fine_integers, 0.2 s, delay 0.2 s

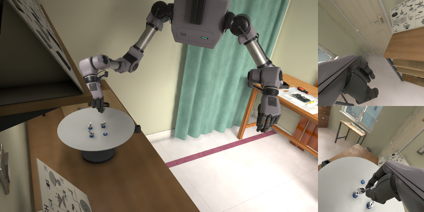R 572 -303 228, 4 9 -100, 70 70 9, 0, tips 14 40 124, 21 51 125, 5 45 63, -12 43 56, -28 40 51. L 462 420 308, 0 0 -100, -98 -20 0, 23, tips 15 -28 124, 22 -66 125, 5 -65 125, -11 -40 66, -27 -38 60. Base. Camera 1416 278 857, -82 -27 -50, -36 93 9
57157,-30252,22773,11970,28997,1532,0,1439,3990,12388,2078,5148,12542,500,4456,6271,-1183,4340,5558,-2761,3954,5123,46185,42022,30777,-24275,19903,1,2297,1522,-2787,12384,2218,-6618,12515,500,-6550,12521,-1129,-3993,6589,-2705,-3763,5961,0,0,0

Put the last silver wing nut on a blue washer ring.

57107,-30347,22792,11977,28995,1527,0,1839,4790,12188,1979,4260,12176,500,4461,6269,-1163,4349,5559,-2761,4054,5023,46136,41932,30720,-24276,19901,7,2302,1524,-2805,12417,2222,-6596,12515,500,-6544,12524,-1150,-3976,6572,-2714,-3776,6000,-594,-8117,1977
